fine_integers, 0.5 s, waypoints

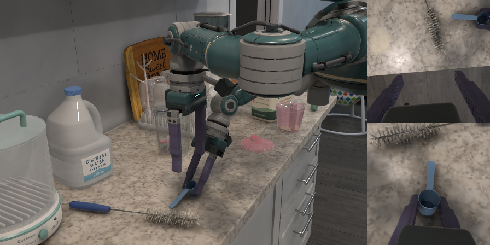R 355 164 22, 12 56 -82, 98 -20 0, 29. L 268 323 193, 0 0 -100, 0 -100 0, 80. Camera -91 930 520, 49 -80 -34, -86 -51 -3
35455,16417,2195,-20791,-16958,-6580,2932,26843,32283,19303,-31416,9,0,8000

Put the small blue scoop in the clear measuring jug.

36222,15128,5695,-20780,-18296,-6371,2312,26852,32288,19321,-31413,9,-13,8000
